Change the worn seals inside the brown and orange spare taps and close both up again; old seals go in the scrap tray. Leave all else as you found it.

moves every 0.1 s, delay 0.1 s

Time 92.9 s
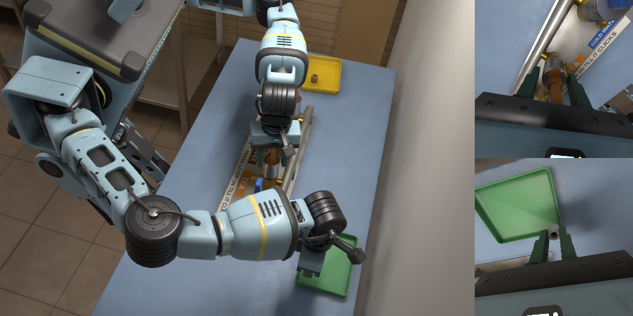C551 R540742371500600500470500405019e465676355 L523729434499600500400499507048e523666511

L500500500500555499500
L500500500500555500500
L500500500500555500500
L500500500500554500500
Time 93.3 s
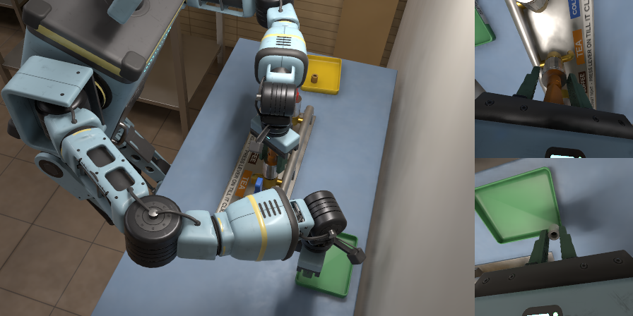C551 R540742371500600500470500405019e465676355 L523729434500600500438500579048e523667511

L500500500499554500500
L500500500499554500500
L500500500500555500500
L500500500500555500500
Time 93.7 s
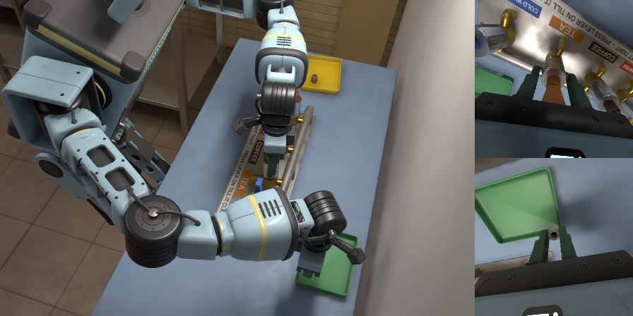C551 R540742371500600500470500405019e465676355 L523729434500600500516500599048e524668511

L500500500500555500500
L500500500500555500500
L500500500499550500500
L500500500499531500500
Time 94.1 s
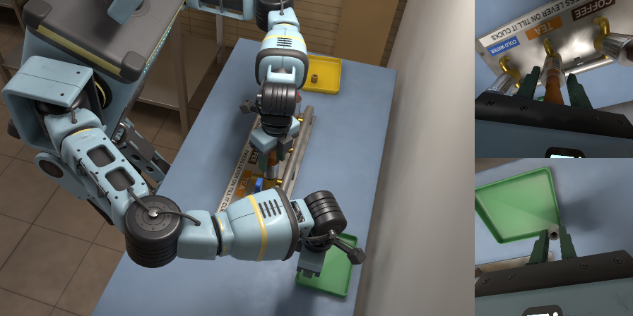C551 R540742371500600500470500405019e465676355 L523729434500600500584500554048e523670511

L500500500500511500500
hold
hold
L500500500500492499481
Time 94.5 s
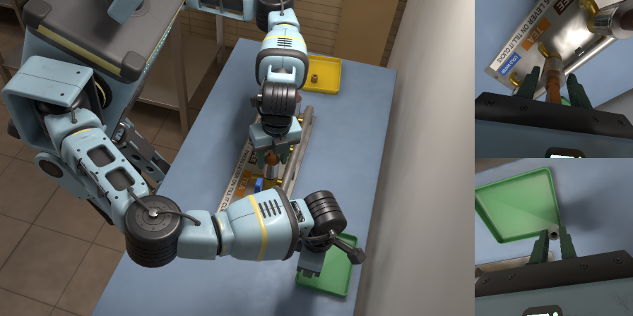C551 R540742371500600500470500405019e465676355 L523729434499600500596501528048e524670511

L500500500500482500500e500495500
L500500500500467500500
L501500500501453500500
L501500500501447500500
